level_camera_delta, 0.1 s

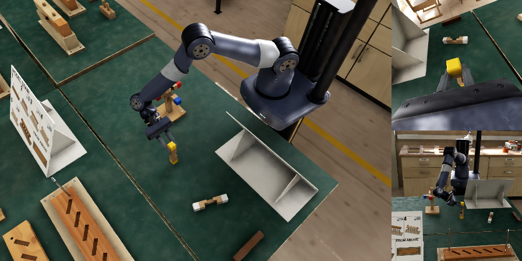R -104 995 588, 53 57 -63, -76 0 -65, 25. Base. Camera 1902, 0 83 56, 100 0 0

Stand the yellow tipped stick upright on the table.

R501506500500500500475 B500500500
